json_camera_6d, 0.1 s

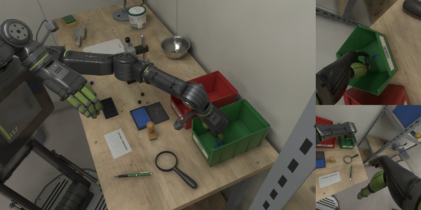R -212 -7 698, 5 67 74, 93 24 -28, 96, tips 15 -12 123, 21 106 124, 4 106 125, -13 107 122, -28 104 102. L 204 85 968, 11 18 98, -76 -62 20, 0, tips 33 -78 94, 30 -109 121, 6 -40 64, -10 -37 59, -22 -38 55. Camera 1754, -5 -67 -74
{"right": {"position": [-0.212, -0.007, 0.698], "rotation": [0.368, -0.700, 0.612, 0.928, 0.239, -0.285], "gripper": 0.096, "thumb": [0.015, -0.012, 0.123], "index": [0.021, 0.106, 0.124], "middle": [0.004, 0.106, 0.125], "ring": [-0.013, 0.107, 0.122], "little": [-0.028, 0.104, 0.102]}, "left": {"position": [0.204, 0.085, 0.968], "rotation": [-0.642, 0.763, -0.074, -0.759, -0.620, 0.199], "gripper": 0.000, "thumb": [0.033, -0.078, 0.094], "index": [0.030, -0.109, 0.121], "middle": [0.006, -0.040, 0.064], "ring": [-0.010, -0.037, 0.059], "little": [-0.022, -0.038, 0.055]}}

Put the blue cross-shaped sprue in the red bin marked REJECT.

{"right": {"position": [-0.212, -0.007, 0.698], "rotation": [0.368, -0.700, 0.612, 0.928, 0.239, -0.285], "gripper": 0.096, "thumb": [0.015, -0.012, 0.123], "index": [0.021, 0.106, 0.124], "middle": [0.004, 0.106, 0.125], "ring": [-0.013, 0.107, 0.122], "little": [-0.028, 0.104, 0.102]}, "left": {"position": [0.210, 0.088, 0.964], "rotation": [-0.545, 0.821, -0.169, -0.834, -0.511, 0.207], "gripper": 0.000, "thumb": [0.033, -0.078, 0.094], "index": [0.029, -0.110, 0.121], "middle": [0.006, -0.041, 0.064], "ring": [-0.010, -0.038, 0.058], "little": [-0.022, -0.037, 0.055]}}
